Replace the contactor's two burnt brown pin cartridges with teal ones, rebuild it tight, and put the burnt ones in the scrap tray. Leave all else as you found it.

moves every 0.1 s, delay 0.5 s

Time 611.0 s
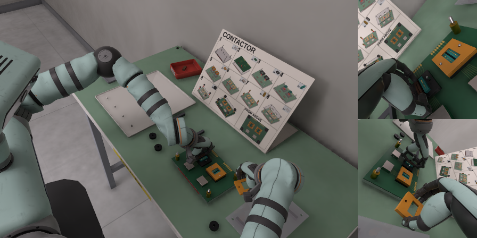C544 R547677364500600500471501596038t513514605i519564605m503565605e514639283 L518691400499600500418499443016t514481591i514441591m505464563e444612427

L499500501i501505499m500500497
hold
Lt500496499m500500497
L499499500t500495499i501506498
Li501507498m500500497
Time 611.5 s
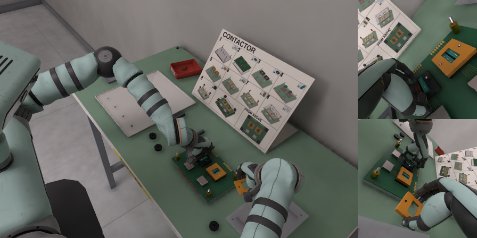C544 R547677364500600500471500596038t513514605i518564605m504565605e514639283 L518691400499600500418499443015t514481590i514442591m505464560e444613427

L499500500t500494498i501508497
Rt500528492 Lt501493498m500500498
Lm500499498
L498499501
Lm500499499
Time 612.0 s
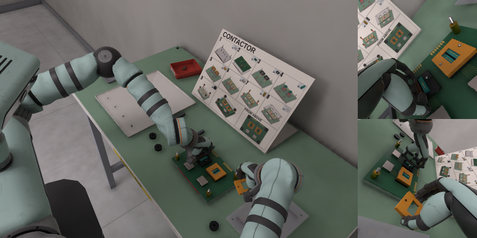C544 R547677364500600499471501596038t515514605i517564605m504564605e514639283 L518691400499600500418499443015t514480591i514442591m505464556e444613427

hold
hold
hold
L499498500
L499497500
L498496500
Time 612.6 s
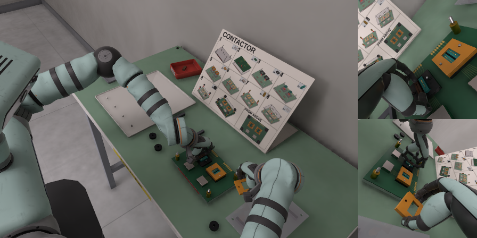C544 R547677364500600500471500596038t514514605i517564605m504564605e514639283 L518691400499600500418499443015t514480591i514442591m505462553e444613427

L498494501
L498494501
Rt500528492i500482496m500491498 L498494500
L499494500
L499494501
L498495501
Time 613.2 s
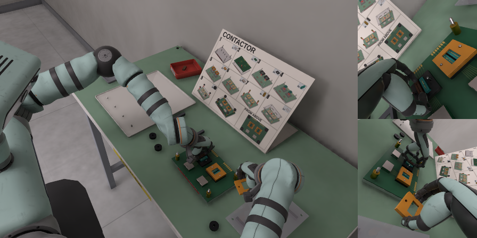C544 R547677364500600500471500596038t514514605i517564605m504564605e514639283 L518689400499600500418499443015t515480591i514443591m505462553e444612427

L498496500
L499496500
hold
hold
hold
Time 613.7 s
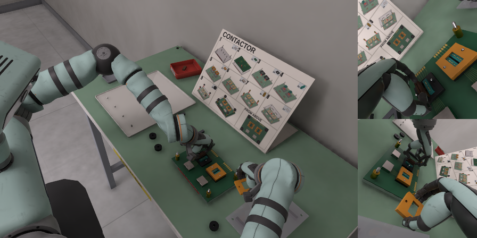C544 R547677364500600500471501596038t512514604i517564605m504565606e514639283 L518687401499600500418499443015t515480591i514443591m505462553e443611427

L498490500
L498481501
L497475504501500499500
L495473510
L489480523501499499500
L483490535501498498500
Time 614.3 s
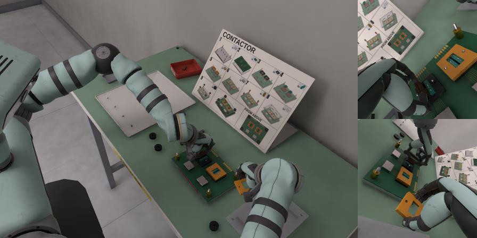C544 R547677364500600499471501596038t512514604i517564605m504565606e514639283 L518686400499600500418499443015t515480591i514443591m505462553e443609428

L482495541502497498500
L482495543502497498500
L482495541502498498500e476497523
L482496540502498498500e477497520
L481496540502497497500
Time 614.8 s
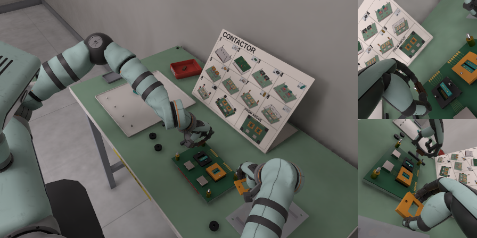C544 R547677364500600500471500596038t512514604i517564605m504565606e514639283 L516676406500600501418501442015t515480591i514443591m505462553e438603432

L481497540502497497500
L481497540503498498500t499493497
L481497540503498498500
L481498540502498498500
Rt503528492 L482498540502498498500
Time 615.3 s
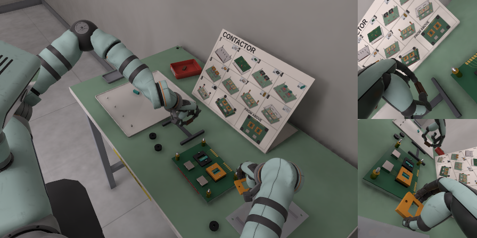C544 R547677364500600500471500596038t512514604i517564605m504565606e514639283 L505673431505600505421507439015t515480591i514443591m505462553e421601448

L484498539503497497500e479504510
L487498538503497497500e482504508
L492499539504496496500e487507507
L495500541504496496500e492508505
L496501543505496496500e494510505
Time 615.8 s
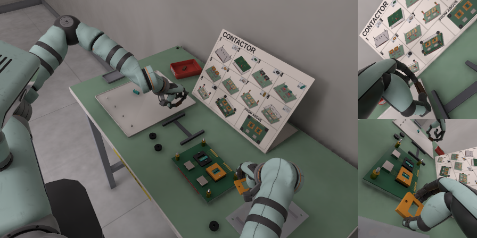C544 R547677365500600499471501596038t512514604i517564605m504565606e514639283 L496673451509599509424513436015t514480591i514443591m505462553e408602456

L496500543505496495500e495511505
L497498544505496495500e498508503
L498500544505496495500
L499499543506496495500
L499498543506496495500
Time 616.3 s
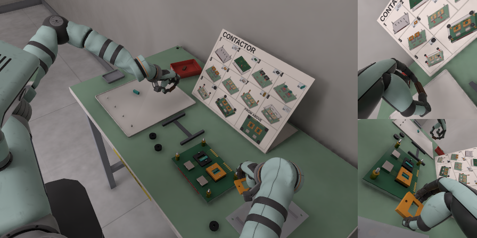C544 R547677365500600499471501596038t512514604i517564605m504565606e514639283 L491673474515598516429521433015t513480591i514443591m505462553e398605461

L498500542505496495500
L499500541505496495500
L507501538505498495500
L517504534504501496500e531520493
L524507530504503497500e541523488
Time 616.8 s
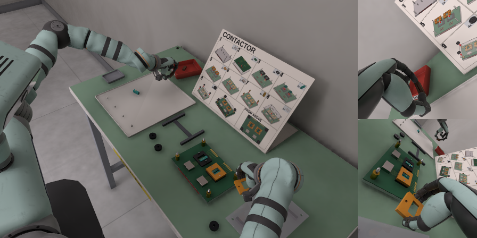C544 R547677365500600499471501596038t512514604i517564605m504565606e514639283 L490673499521594526437534430015t513480591i514443591m505462553e396611463

L526508525504504497500t501493497i501507498e547530482
L520515516e541535481
L512518507502501498500e531535482
L506518501e521532486
L503511498e513524490
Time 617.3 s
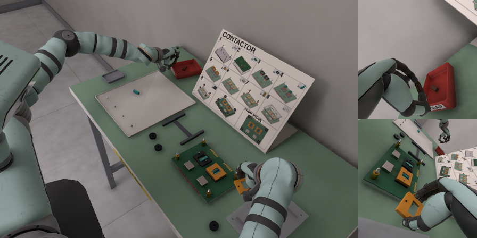C544 R547677365500600499471501596038t512514604i517564605m504565606e514639283 L493675522527590534443543431015t513480591i514443591m505462553e403619463

L500506497e507515494
Le504507497
Rt504528492
hold
hold
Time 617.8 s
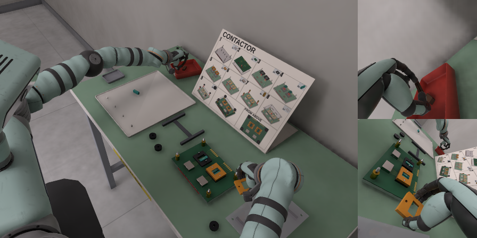C544 R547677365500600499471501596038t512514604i517564605m504565606e514639283 L502684532531588536441547435014t514479591i514443592m505462553e420634455

hold
Lt500497499i500504499
L497498497500501500500t500501500i500501500
Li500499500
Lt500502500i500498500
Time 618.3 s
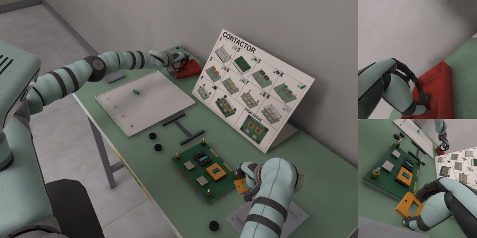C544 R547677365500600499471501596038t513514605i517564605m504565606e514639283 L503686532531588536441548435014t514479590i514443592m505462553e422637454

Lt500503500i500497500
Lt499506500i499493499m500501504
Lm500500505
Lm500500505
Lt500501500m500500505
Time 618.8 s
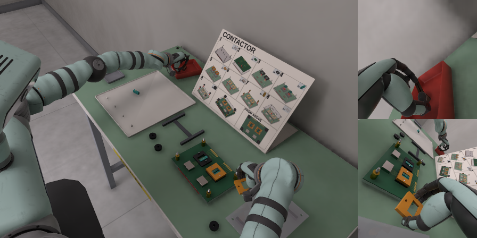C544 R547677365500600499471501596038t513514605i517564605m504565606e514639283 L503686532531588536441548435015t514480591i514443592m505462553e422637454

Lm500500504
Rt501528492 Lm500500504
Lm500500502
hold
hold
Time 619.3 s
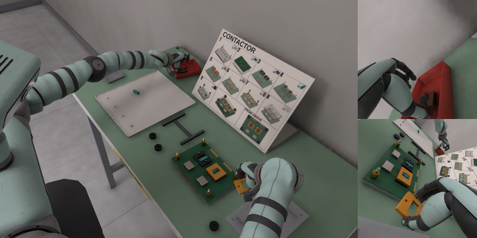C544 R547677365500600499471501596038t513514605i517564605m504565606e514639283 L503686532531588536441548435024t513486590i513436591m505463557e422637454

L496494496
L493486495
L490479493500501500500
L487474490499503501500e479470512
L483478488498507503500e480468510
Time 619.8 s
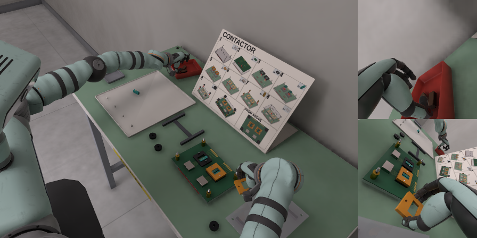C544 R547677365500600499471501596038t513514605i517564605m504565606e514639283 L503686532531588536441548435024t513486590i513435591m505463562e422637454

L479489486497512505500e482471506
L478497484497515506500e490470500
L477497485497516505500e499467494
L474497486496516506500e499472494
L474496486496516506500e493481498
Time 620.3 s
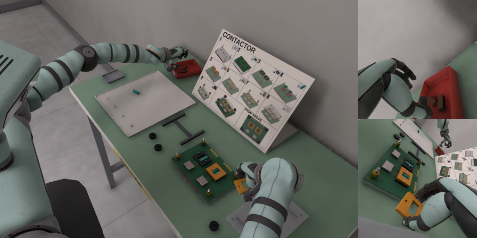C544 R547677365500600499471501596038t513514605i517564605m504565606e514639283 L501678530532588535439547436024t513486590i513435591m505463562e414627459

L475497485496516507500e489488502
L476497485496516507500e489492501
L476499486496516507500e491496502
L478496487496516507500e491498502
L477497486497516507500e491499502
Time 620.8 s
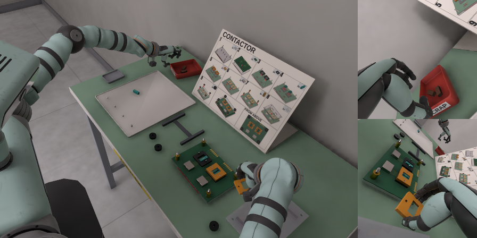C544 R547677365500600499471501596038t513514605i517564605m504565606e514639283 L490675523531592523420538454024t513486590i513435591m505463562e407611460

L478498486497516506500e492501502
L481497486498516505500e493501502
L481501485500517505500e493504503
L481502484501517505500e491505503
L482503484501517505500e493506503
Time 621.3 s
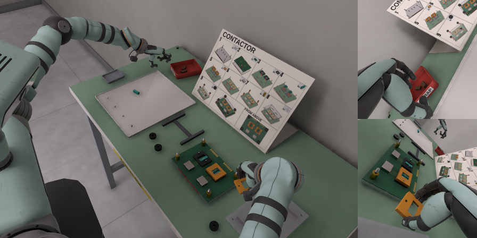C544 R547677365500600499471501596038t513514605i517564605m504565606e514639283 L478674515524597508406526478024t513486590i513435591m505463562e398605461

L483501485501517505500e494504502
L482501484500517505500e494504502
L481501484500517505500e496504502
L481501484501516505500e496504502
L482502484501516505500e496505502
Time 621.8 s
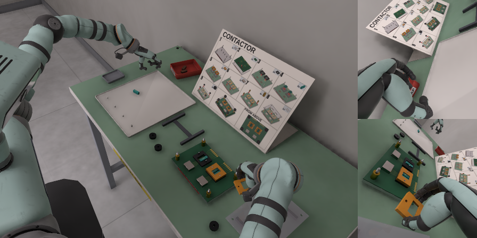C544 R547677365500600499471501596038t513514605i517564605m504565606e514639283 L466675506515599501402515511024t513486590i513435591m505463562e389605463

L483501485501517505500e496505502
L485503486501516504500e498505502
L487507489500512503500e500507502
L492509492500507502500e503509503
L496510496500503501500e504508502
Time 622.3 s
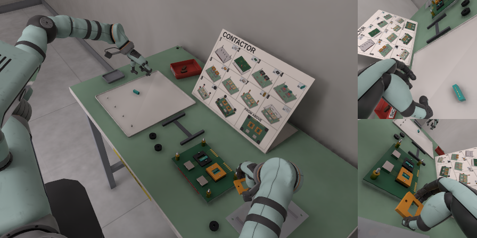C544 R547677365500600499471501596038t513514605i517564605m504565606e514639283 L457677498507600500408506539024t513486590i513435591m505463562e384606464

L498508498500501501500e504508502
hold
hold
L499498498
hold
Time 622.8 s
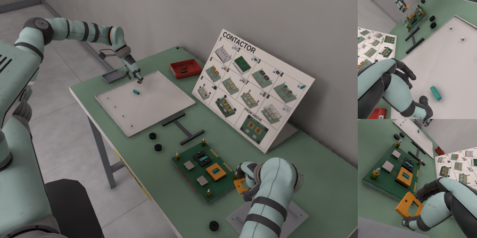C544 R547677365500600499471501596038t513514605i517564605m504565606e514639283 L449681492500600501420500560024t513486590i513435591m505463562e381609465

Lt500500501i500499502
Lt501504507i499494508
L500498499t502512512i499486512
Lt500520511i500482510
Lt499520506i501486505
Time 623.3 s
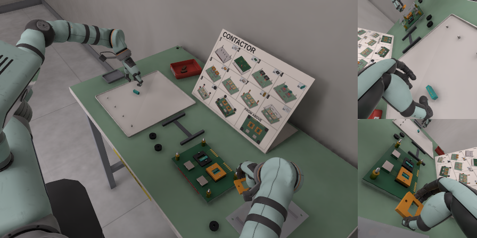C544 R547677365500600499471501596038t513514605i517564605m504565606e514639283 L449683492500600501420499560024t513486590i513435591m505463562e381610465

Li501491500
hold
hold
Li500499500
hold
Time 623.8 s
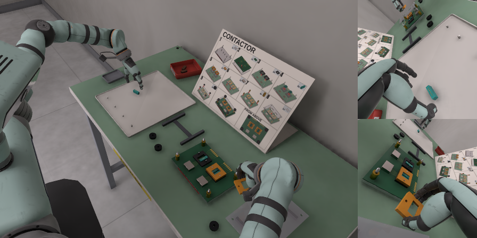C544 R547677365500600499471501596038t513514605i517564605m504565606e514639283 L449683492500600501420499560049t514501603i512417604m505463562e381610465

hold
Rt501528492i501481496m499490498
Lt500497501i500509502
L499500498t500491501i500514501
L500503498t500489501i500515501
L501505498t500488500i500512500
L501505498t499489500i500511500
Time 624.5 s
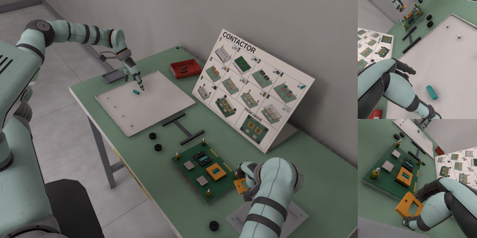C544 R547677365500600499471501596038t513514605i517564605m504565606e514639283 L449683492500600501420499560061t513510603i513411604m505463562e381610465

L500506498t499489500i500505500
L500506498t500494500i500505500
L499507498i500504500
L499507499t500502500i500501500
L499506499t500497500i500501500
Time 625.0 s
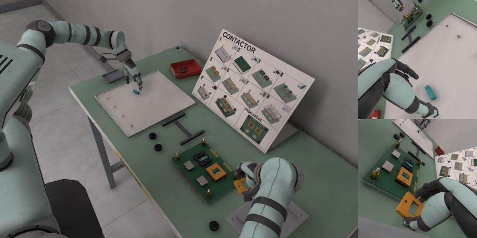C544 R547677365500600499471501596038t511514604i519564606m503565606e514639283 L450685492500600501420499560039t513497605i513429605m505463562e382611465

Rt504527492i498482495m500489497 L499504499t500498500i500502500
L499502499t500499500i499500500
Lt500499500i499500500
Lt500497500i500499500
hold
